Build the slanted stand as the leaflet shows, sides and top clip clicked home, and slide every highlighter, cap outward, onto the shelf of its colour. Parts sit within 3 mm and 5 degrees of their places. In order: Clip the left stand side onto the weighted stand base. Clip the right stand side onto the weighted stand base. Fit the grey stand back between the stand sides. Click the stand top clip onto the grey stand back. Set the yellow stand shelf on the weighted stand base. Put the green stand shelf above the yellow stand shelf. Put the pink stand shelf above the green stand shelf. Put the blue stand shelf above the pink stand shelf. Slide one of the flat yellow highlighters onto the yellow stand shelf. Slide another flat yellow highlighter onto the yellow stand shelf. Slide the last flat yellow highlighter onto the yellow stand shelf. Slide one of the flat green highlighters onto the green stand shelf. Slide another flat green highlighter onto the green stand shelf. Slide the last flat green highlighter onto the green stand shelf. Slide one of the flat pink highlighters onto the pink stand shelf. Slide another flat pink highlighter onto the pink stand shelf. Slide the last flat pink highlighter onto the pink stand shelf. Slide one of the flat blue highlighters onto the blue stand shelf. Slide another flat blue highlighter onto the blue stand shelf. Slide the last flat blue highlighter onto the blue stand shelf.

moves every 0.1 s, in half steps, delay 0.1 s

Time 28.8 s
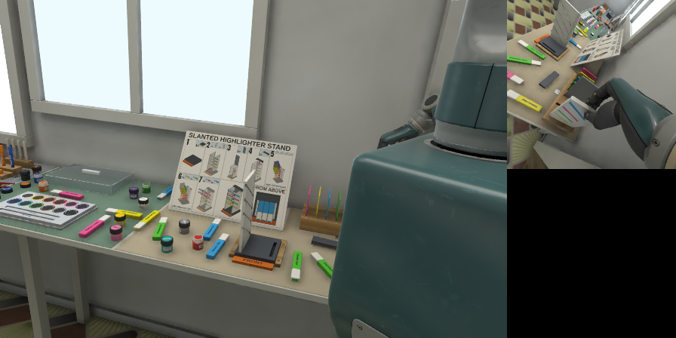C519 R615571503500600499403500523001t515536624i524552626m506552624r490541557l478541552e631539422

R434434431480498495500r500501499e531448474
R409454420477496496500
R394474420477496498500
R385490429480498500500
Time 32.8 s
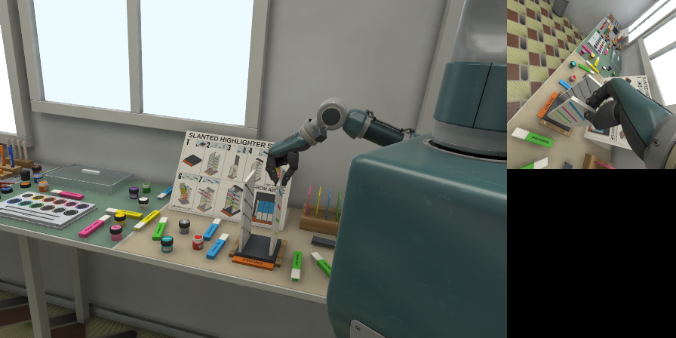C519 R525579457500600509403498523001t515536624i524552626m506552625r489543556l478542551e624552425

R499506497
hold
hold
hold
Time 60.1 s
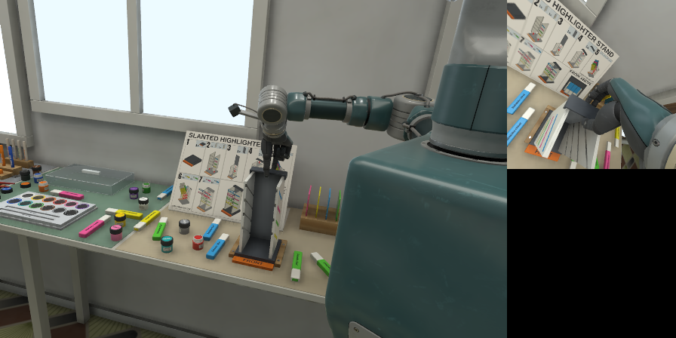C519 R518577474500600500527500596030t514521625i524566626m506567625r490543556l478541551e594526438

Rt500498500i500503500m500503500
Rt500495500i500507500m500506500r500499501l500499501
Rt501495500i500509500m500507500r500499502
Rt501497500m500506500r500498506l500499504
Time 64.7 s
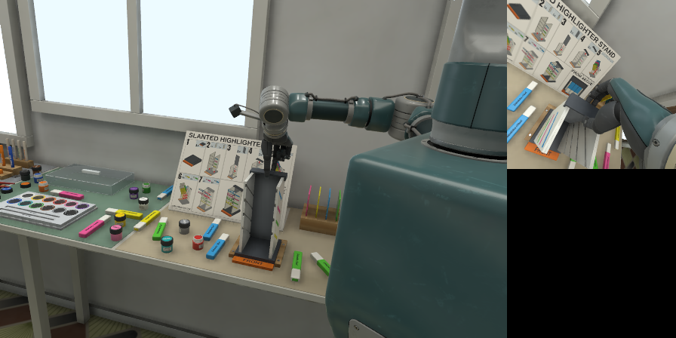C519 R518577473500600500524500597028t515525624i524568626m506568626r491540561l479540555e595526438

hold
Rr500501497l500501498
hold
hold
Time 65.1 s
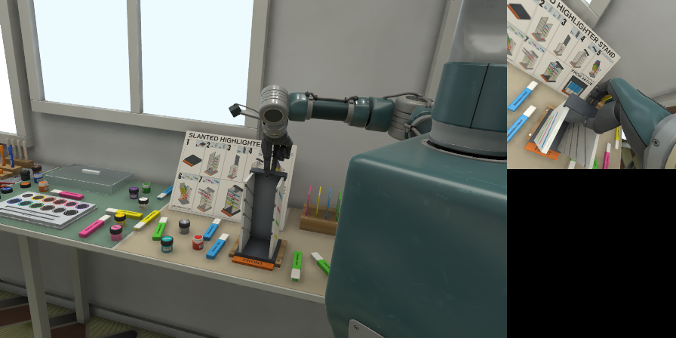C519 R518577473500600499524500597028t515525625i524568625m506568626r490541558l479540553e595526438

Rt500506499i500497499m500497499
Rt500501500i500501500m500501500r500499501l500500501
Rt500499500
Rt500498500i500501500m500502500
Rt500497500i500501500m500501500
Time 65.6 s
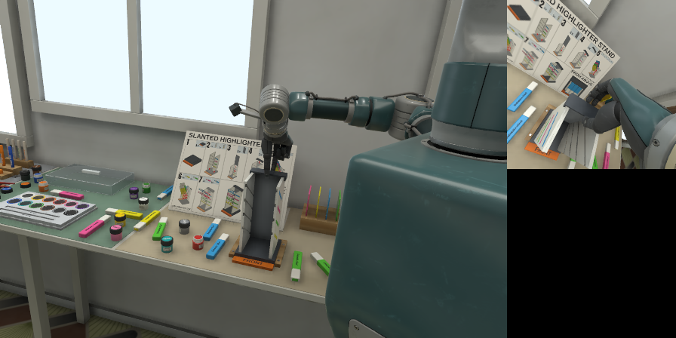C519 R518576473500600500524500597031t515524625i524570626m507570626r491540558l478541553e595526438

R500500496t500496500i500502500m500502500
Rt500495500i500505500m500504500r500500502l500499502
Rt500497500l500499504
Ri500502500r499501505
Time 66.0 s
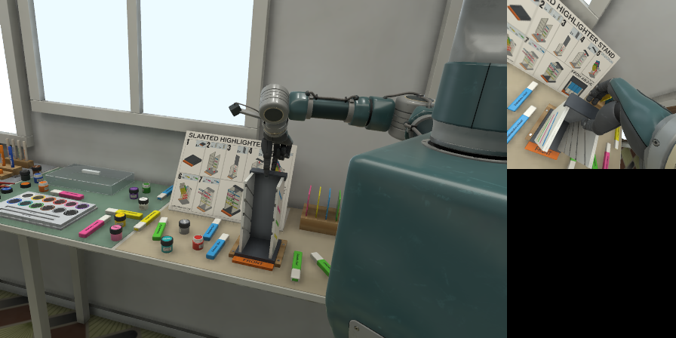C519 R518576473500600500524500597040t515519625i524574626m507574626r491540560l478540555e595526438

Rr500500504l501499504
R501482498501498498500t500508500i500493500m500492500r500500505l501499503
R501452498501494498500t500512500i500488500m500487500e506480496
R512442508502480496500t500506499i500497499m500497499l500500501
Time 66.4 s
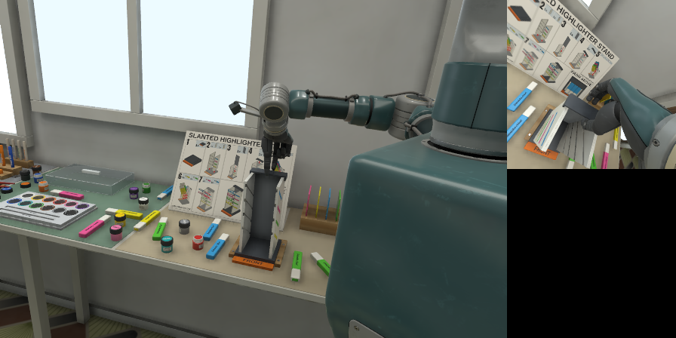C519 R518572473501600500522500598029t515525625i524569626m507568626r490540565l479539559e595524437

R532458525503458493500i500497499m500497499
R552486541504442491500t500503500i500496500m500497500
R567512550507436490500t500503500i499496500m500495500
R577532554509436491500t500500501i500499500m500498500
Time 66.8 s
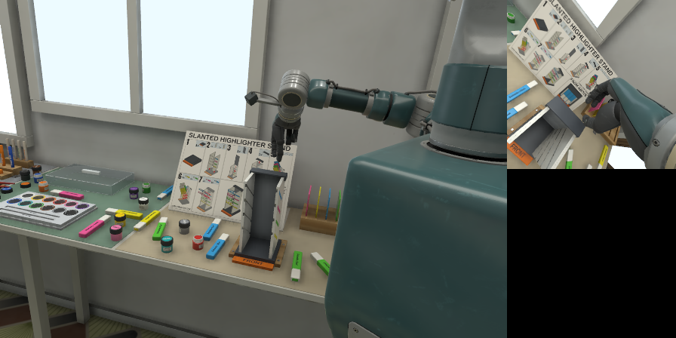C519 R528568482507600504484497599019t515529624i524564626m507563626r490540566l479539559e610527433

R580542556510436491500t500500499i500499500m500499500
R584548557510436491500t500504499i500497500m500497499
R585550560512436492500t500502500i500498500m500499500
R581550558511438494500t500503500m500498499
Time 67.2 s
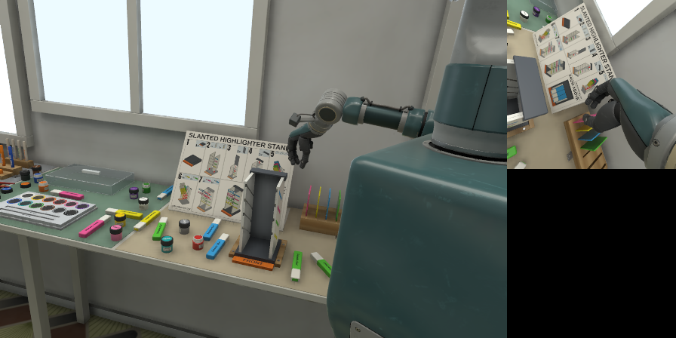C519 R545578495509599514440494580015t515532624i524562625m507561625r490540566l479539559e627533425

R573546552510444498500t501506499i500498499m500497499r500500498l500501498
R566542549510448498500t500500501i500501500m500501500r499500500l501500500
R558540546510450498500r500500501
R550538544509450500500t499497501i500501501l500500501
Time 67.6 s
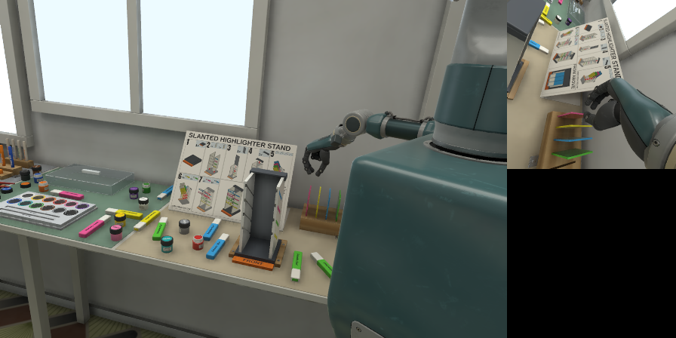C519 R560588507503597523414491550014t515533625i524562625m507561625r490540565l479539559e632535421

R540536538509454500500t500499500
R529536528507462499500
R517532516505472498500
R506518505504484500500
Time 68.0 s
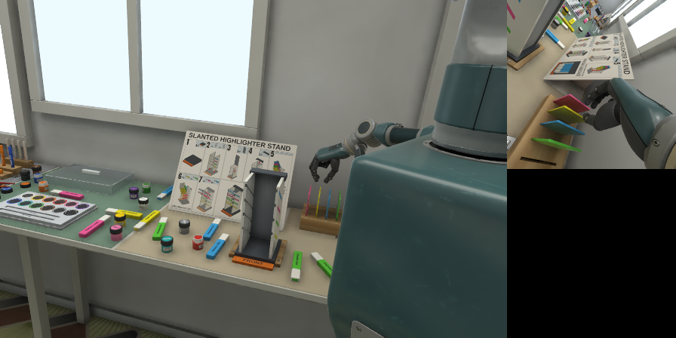C519 R567596515497596526403490524015t515532625i524562626m507562625r490540566l478539559e627536425

R501504498
R502498496502498501500
R500498496
hold
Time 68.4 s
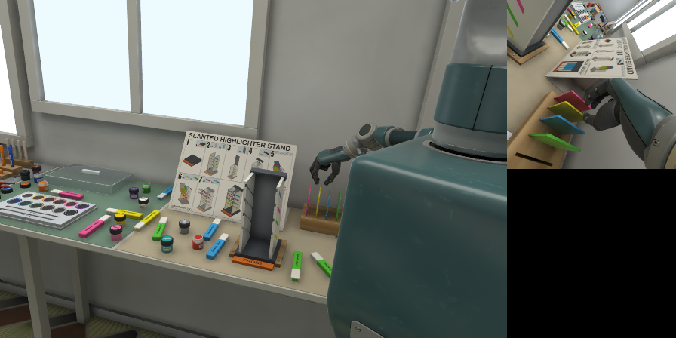C519 R567597515495596528403490521015t515532625i524562626m507562625r490540566l478539559e626537425

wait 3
R498496495
hold
R500496496
hold
hold
R501520494e492500507
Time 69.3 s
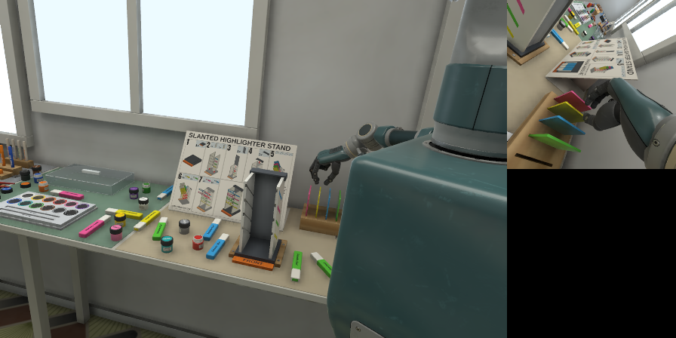C519 R567597515496596528403490521015t515532625i524562626m507562625r490540566l478539559e626537425

R502544495499498497500e486502511
R502552496e482506512
R499542497500500500500
R500522496
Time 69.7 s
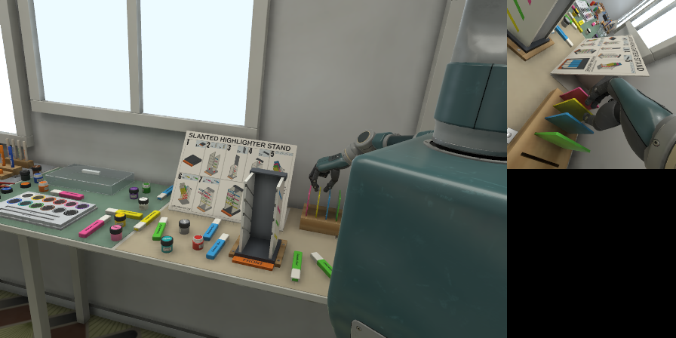C519 R567606515496596527402491520015t515532625i524562626m507562625r490540566l478539559e624537427

R500506496
hold
Rt500503500i500496500m500498500
Rt500505500i500494500m500495500
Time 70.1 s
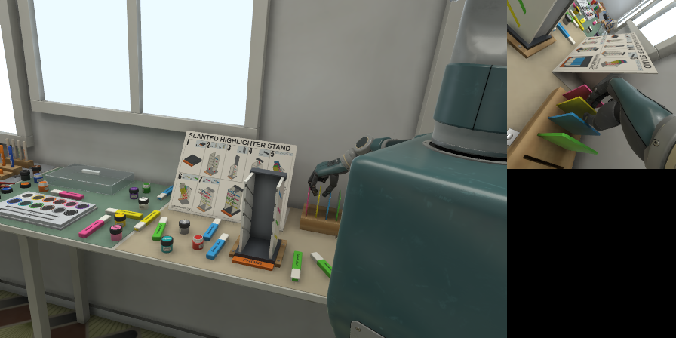C519 R567608515496596527403490520015t515532624i524562626m507562625r490540566l478539559e623538427

Rt500505500i500493499
Rt500505500i500493499m500495500
Rt500505500i500494500m500495500
Rt500505500i500498500m500495500
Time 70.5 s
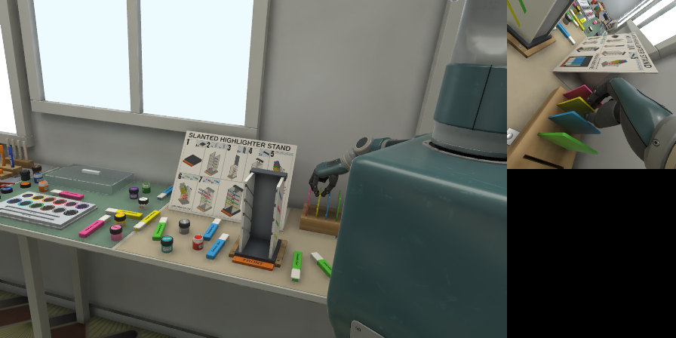C519 R567608515496596527403490520003t515538625i524555625m507557625r490540566l478539559e623538427

Rt500500499i499501500m500495500
Rt501512496i498493497m499496498r500500499
Rt504530485i496483493m498487492r500500497l500500498
Rt507545472i494475487m498480486l501500497
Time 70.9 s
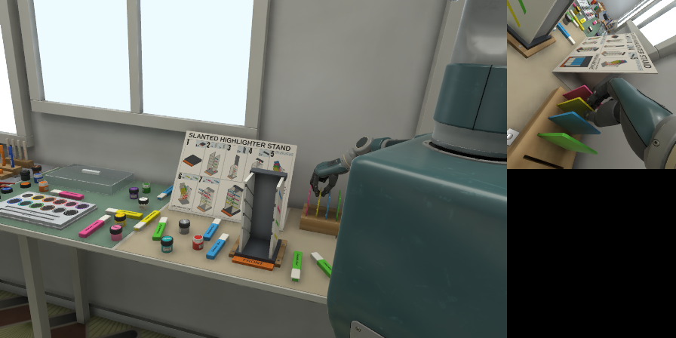C519 R567608515496596527403490520001t515538625i524554626m507554626r490540566l478539559e623538427

Rt508547468i493474486m499478485r500500497
Rr500500497l501501497
hold
Ri493474485m499478485r500500497l500500498
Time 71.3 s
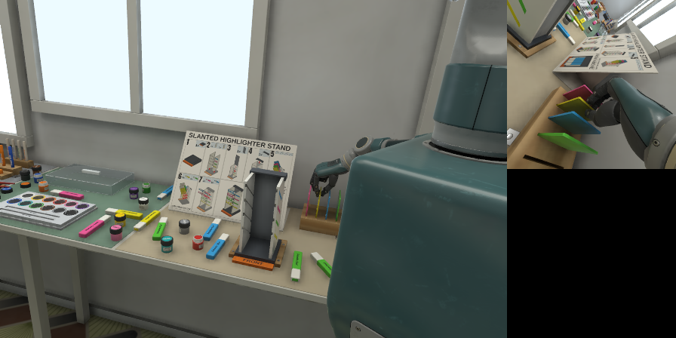C519 R567608515496596527403490520000t515541624i524553626m505553625r491540561l479540555e623538427

Rr500500497l500500498
R500492496
R500466496r499501497l500501498
R500436491
R495420476499496502500
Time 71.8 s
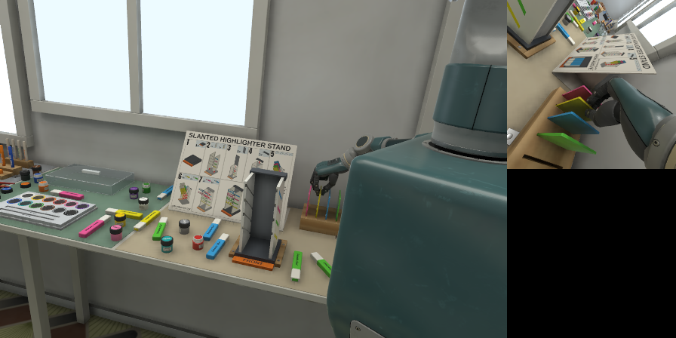C519 R567604515496596527402490520000t515541624i524553626m506553625r490540558l479541553e625537426

R490420454497492503500t507545469r500501499l500501498
R481436419492490503500
R477452391489488504500
R475464375488484503500r500501499
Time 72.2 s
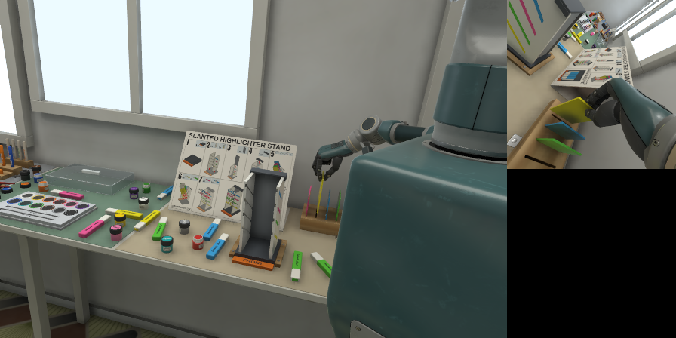C519 R564589502493597523402489515000t515541624i524553626m506553625r490541557l478542551e635536418

R477470371488482501500
R475476370493478497500e536510459
R473480370495472491500e528512467
R468482370498468486500e520512476
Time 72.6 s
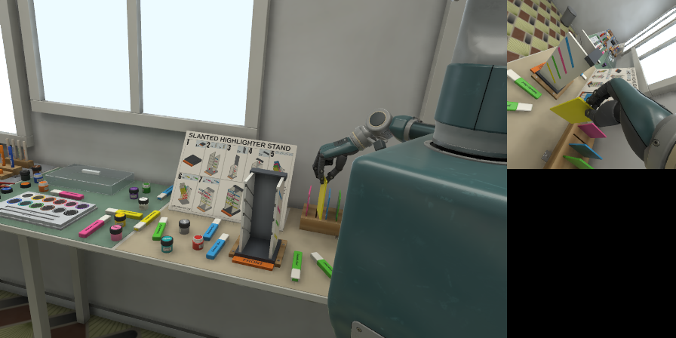C519 R559583475491598517400491501000t515541624i524553626m506553625r490542556l478542551e644538409

R467484369501464483500e510506487
R462486369505458478500
R457490371510454474500
R448496380514452469500
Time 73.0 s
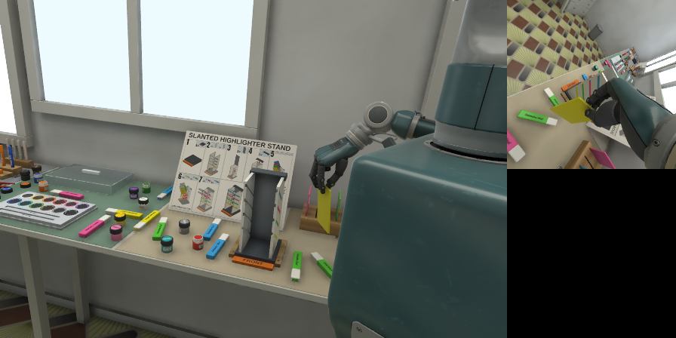C519 R552579448500598518404505474000t515541624i524553626m506553625r490542556l478542551e645538409

R442502391519448467500
R437508406523446469500
R435512420524448471500
R429516438526448472500
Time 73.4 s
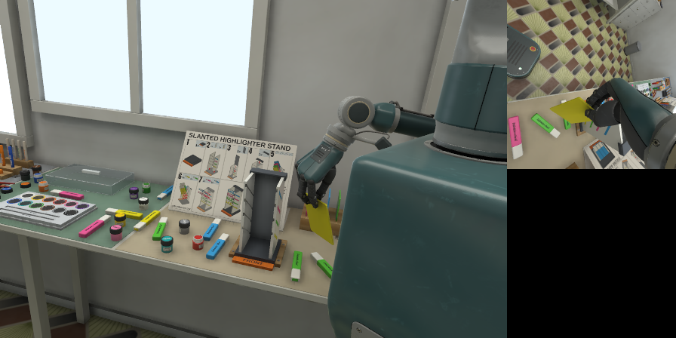C519 R541580427512592536424532443000t515541624i524553626m506553625r490542556l478542551e629533424

R424522450527448473500e371476574
R419528466530446476500e364474560
R414534481531446481500
R412542500529450484500
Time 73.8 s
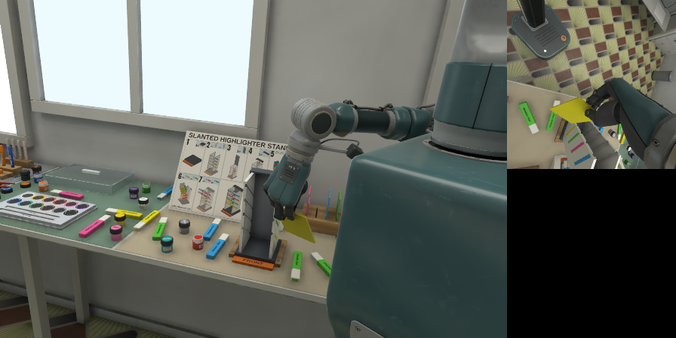C519 R524585419509579560459558429000t515541624i524553626m506553625r490542556l478542551e598529437

R418546518526454485500
R441540528520464489500
R467530529511476494500
R487516518505488498500
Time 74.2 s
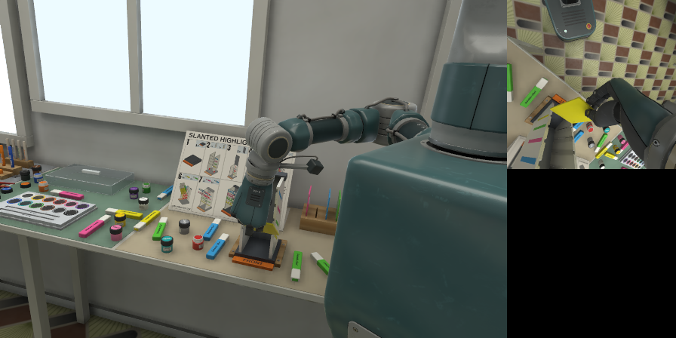C519 R508594424496568573487572432000t515541624i524553626m506553625r490542556l478542551e582531440

R496506505
R499500497502498501500
R499500497
hold
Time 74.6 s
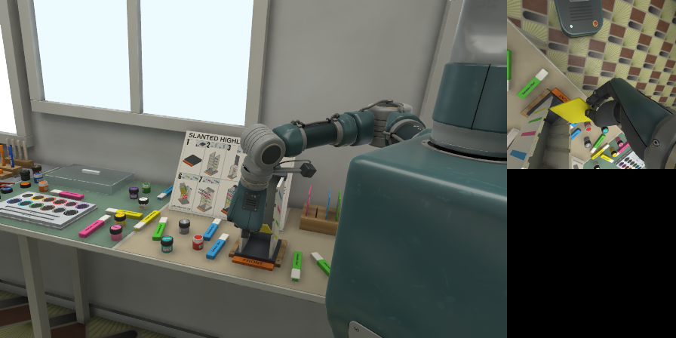C519 R507595426493567574490574433000t515541624i524553626m506553625r490542556l478542551e582531440

Rt507545470i493473485r500501500
hold
hold
hold
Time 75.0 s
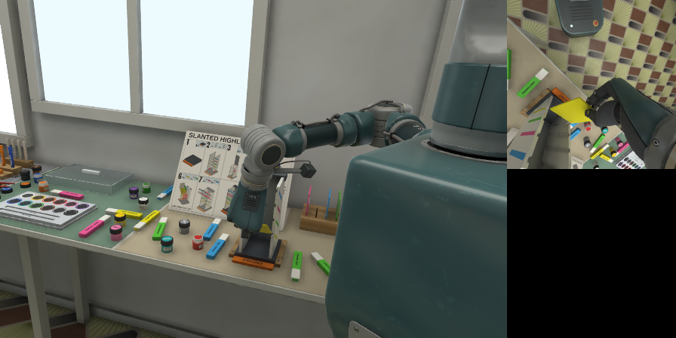C519 R507595426493567574490573433000t515541624i524553626m506553625r490543556l478542551e582531440

hold
R501500498
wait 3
R500504500504504502500
R498510504505508502500
R501512507
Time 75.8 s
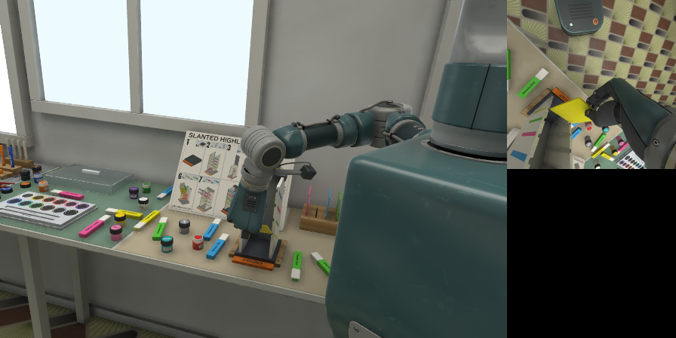C519 R507597427495565576487575435000t515541624i524553626m506553625r490543556l478542551e582532440

R502510510
R505510513502500501500
R504510511
R502506505
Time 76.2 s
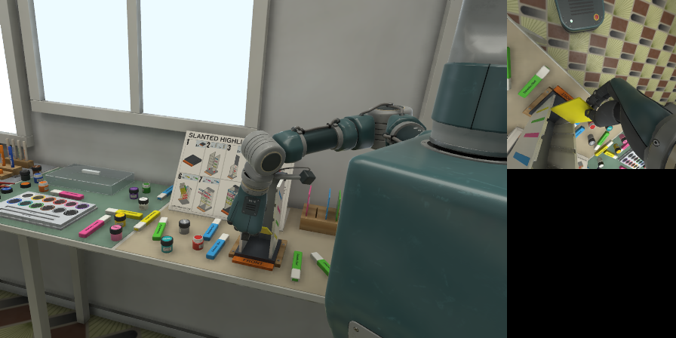C519 R508599429495565576486575435000t515541624i524553626m506553625r490543556l478542551e583533440

R500500500t506544471
hold
hold
R506514520e512498499
R512530542
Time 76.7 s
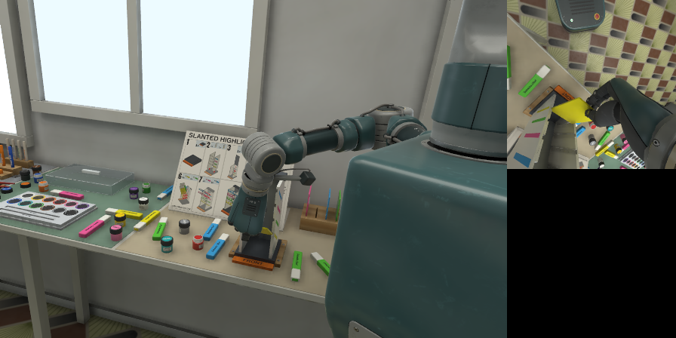C519 R508600430495565576487575435000t514541624i524553626m506553625r490543556l478542551e584533440

R515540555
R515540555
R515536550
R513532543
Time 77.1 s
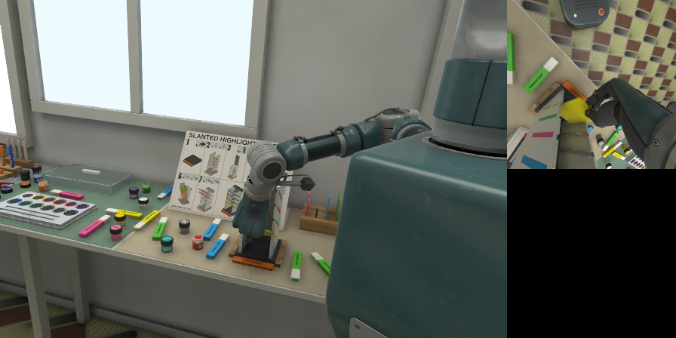C519 R511608443495565576486575435000t515541624i524553626m506553625r490543556l478542551e590536439

R510526535
R507520529
R504512515
R503502503
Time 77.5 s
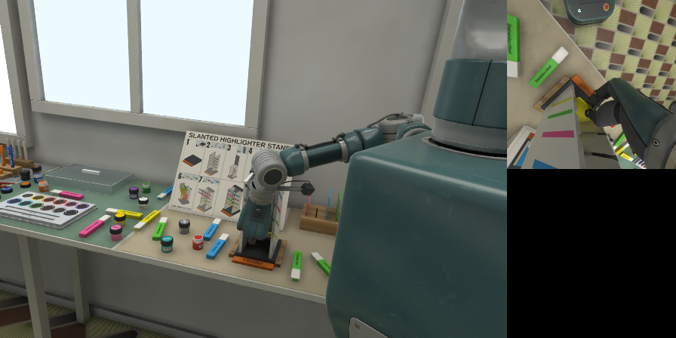C519 R513613450495565576487575435000t515541624i523553626m506553625r490543556l478542551e591538439

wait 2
Rt504535480i495479489m499483489
Rt501513495i498492497m500494497
Rt500499500i500501500m500501500
Rt500499500i500501500m500501500
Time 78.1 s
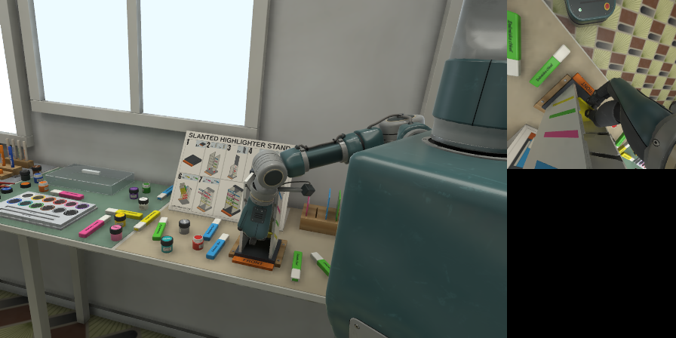C519 R513614450495565576486575435000t515540624i523553626m506554625r490543556l478542551e592538439

Rt500499500i500502500m500502500
Rt500498500i500502500m500502500
Rt500495500i500507500m500505500r500499501l500499501
Rt500492500i500509499m500508500r500500503
Rt500494500i500507499m500506500r500499504l500499504
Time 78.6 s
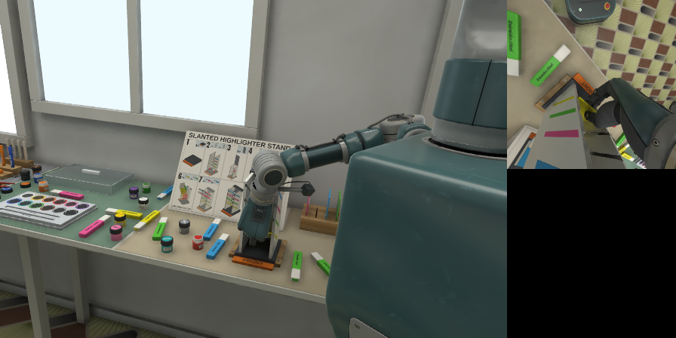C519 R513614451495565576486575435008t514536624i524559626m506558625r490542557l478541551e592538439

Ri500503499r500497504l500499503
R499496493t501500500i500499500m500499500r500498506l501499506
R493482471
R494466449499502502500r500500504l501499504
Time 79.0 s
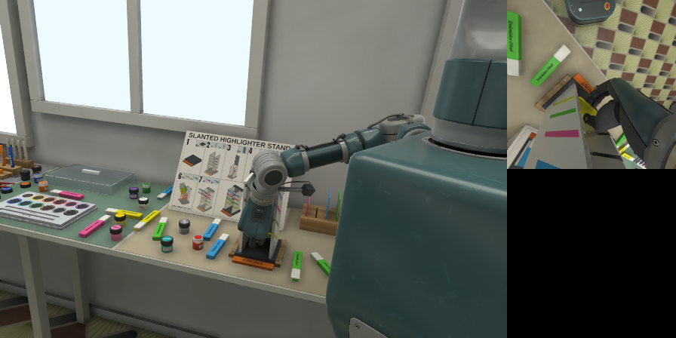C519 R513613450495565576486575435017t515531624i524563625m506563625r490540563l478540556e591537439

R529464441496512514500l500500502
R572472447495524526500
R609482477493534534500r500500501l500500501
R622486511491538535500
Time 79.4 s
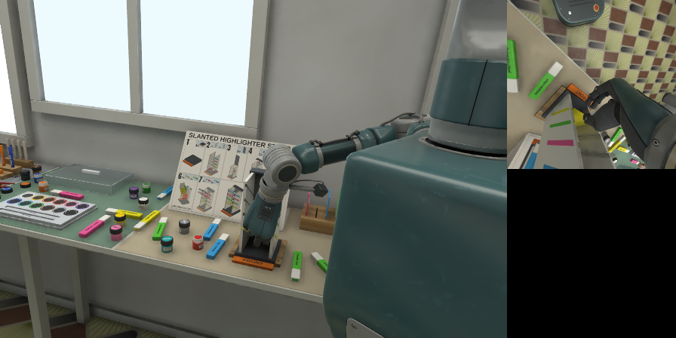C519 R522606439495566575469570436015t515532624i523562625m506562625r490540565l479539559e611537433

R617486542488540536500
R607482563488542536500e638498397
R597480581487546534500e604502404
R588476592483546532500e572504423
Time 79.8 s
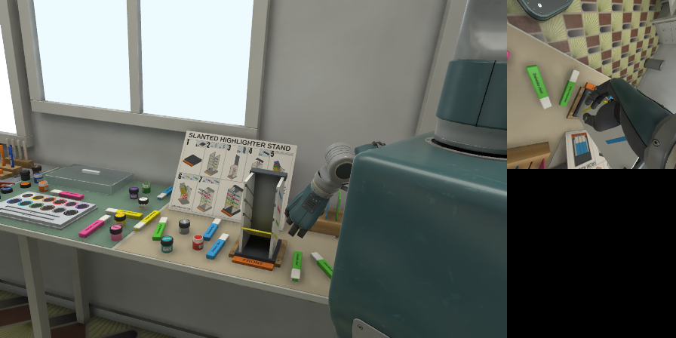C519 R544604447499571570438554444015t515532624i523562625m506562625r490540566l479539559e636536418

R578472601481544533500e544504445
R572470604481544533500e525506468
R567470609480544530500e510504487
R562470611477542531500e495506506
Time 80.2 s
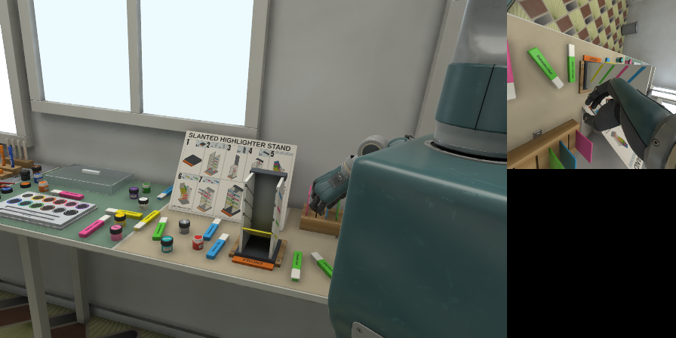C519 R562599469503581559411529464015t515532624i523562625m506562625r490540566l479539559e647537406

R559470614476540533500
R557472613476540533500
R554480610474540534500
R550492599475538532500
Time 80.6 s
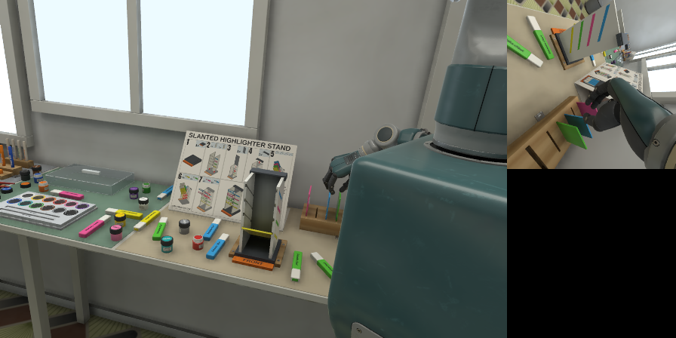C519 R576593496497591540400499495015t515532624i523562625m506562625r490540566l479539559e642537412

R538508572481530527500
R523520541487522518500
R512516516493514510500
R505506502
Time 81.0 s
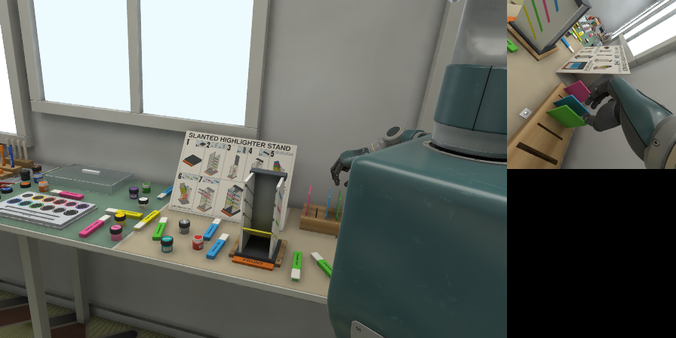C519 R583596510487595529403482517015t515532624i523562625m506562625r490540566l479539559e636537418

hold
hold
hold
hold
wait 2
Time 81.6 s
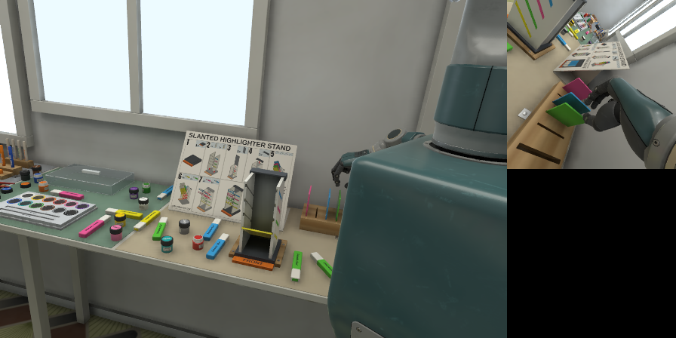C519 R583596510487595529403482518015t515532624i523562625m506562625r490540566l479539559e636537418

hold
R499514497
R501532498502500501500
R501538498
R502534496
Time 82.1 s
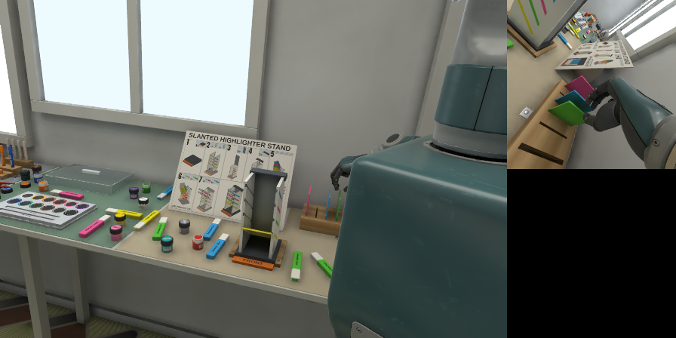C519 R583602511487595529403481518015t515532624i523562625m506562625r490540566l479539559e635537419

R500530496
R500526496
R497514497
hold
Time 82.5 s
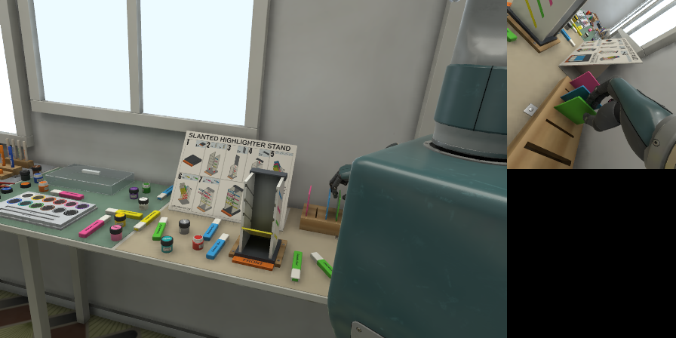C519 R583608511487595529403481518015t515532624i523562625m506562625r490540566l479539559e633538420

hold
Rt500502500i500498500m500498500
Rt500504500i500496500m500495500
Ri500495500
Rt500504500i500495500m500495500
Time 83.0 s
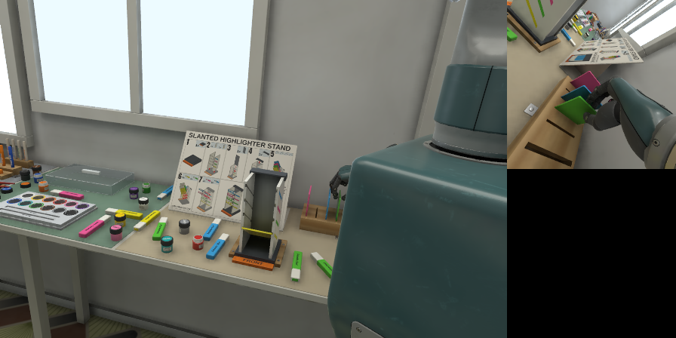C519 R583608511487595529403481518010t515534624i524560625m506559625r490540566l479539559e633538420

Rt500503500i500495500m500495500
Rt500503500i500495500m500495500
Rt500504500i500495500m500495500
Rt500507498i499496499m500496498
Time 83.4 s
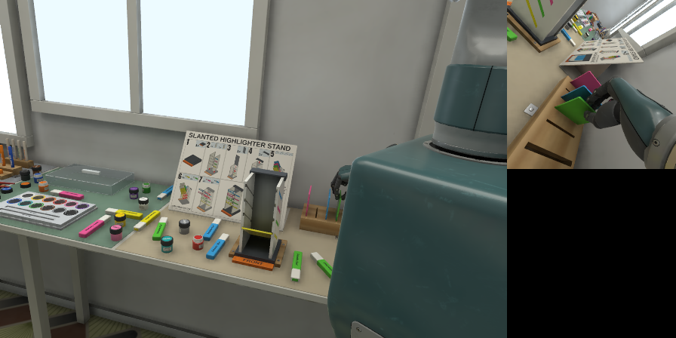C519 R583608511487595529403481518002t515537625i524554626m506553626r490540566l479539559e633538420

Rt503526488i497488494m499488493r500500498l500500498
R502498496t506542474i495480488m498481486r500500497
Rt507545469i495477486m498478484l501500497
Rt507544470i494476487m498477484r500500497
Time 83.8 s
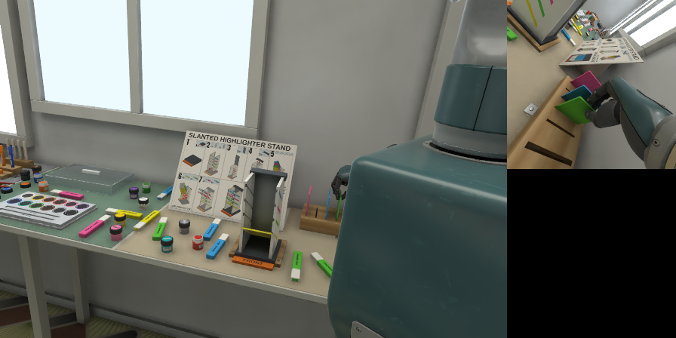C519 R584608511487595529403481518000t515540623i523553625m506553625r490540564l478539558e633538420

Rt507543471r500500497l501501497
hold
Rr500500497l500500498
R500492496r500500497l500500498
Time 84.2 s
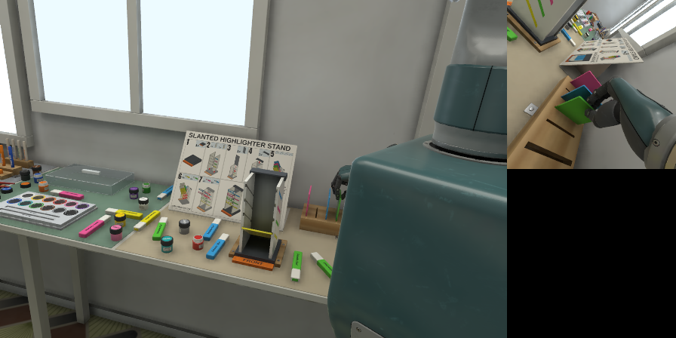C519 R584608511487595529403481518000t516541623i524553625m506553625r491540561l479540555e633538420

R500468496
R499440493501498498500
R499422482502492496500r499501498l500501498
R498420464503486493500
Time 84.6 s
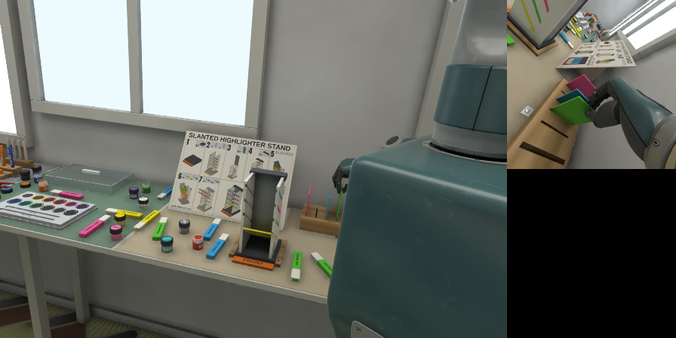C519 R583600510487595530403482516000t515541623i524553625m506553625r491540558l479540553e635537419

R492438429504476486500
R484462394506468481500e544510450
R475480379507464479500i493475486m497476484r500502499l500501499e542518451
R465492377507464479500e536512455
